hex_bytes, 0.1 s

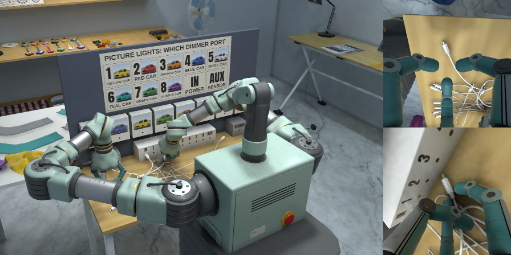R -115 899 1427, -25 84 48, 39 55 -74, 31, tips 0 28 102, 18 11 146, -18 11 147. L -292 817 1098, 0 100 0, -87 0 50, 28, tips 0 22 132, 19 -11 132, -19 -11 133. Base. Camera 924, 0 47 88, 100 0 0

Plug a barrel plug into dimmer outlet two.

8117DD8127FB84085CC83800800800800800800800800800800800800800800800CCF800800800800800800800800800800800800
